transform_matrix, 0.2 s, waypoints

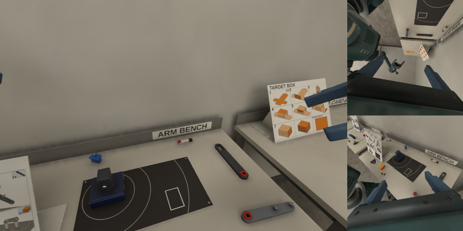R 361 -256 408, 32 74 -59, 93 -37 3, 101. L 294 263 471, 15 -83 -54, 99 13 8, 110. Base. Head 0 30. Camera 119 0 545, 87 0 -50, 0 -100 0
right matrix: 0.198 0.928 0.317 0.361 0.559 -0.372 0.741 -0.256 0.805 0.030 -0.592 0.408; gripper: 0.101
left matrix: -0.001 0.988 0.153 0.294 0.550 0.128 -0.825 0.263 -0.835 0.083 -0.543 0.471; gripper: 0.110
base: 0.000 0.000 0.000
head: 0.002 0.524

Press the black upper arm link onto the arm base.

right matrix: 0.316 0.892 0.323 0.391 0.591 -0.452 0.669 -0.258 0.742 -0.021 -0.670 0.370; gripper: 0.062
left matrix: -0.001 0.988 0.153 0.294 0.550 0.128 -0.825 0.263 -0.835 0.083 -0.544 0.471
base: 0.001 0.000 0.000
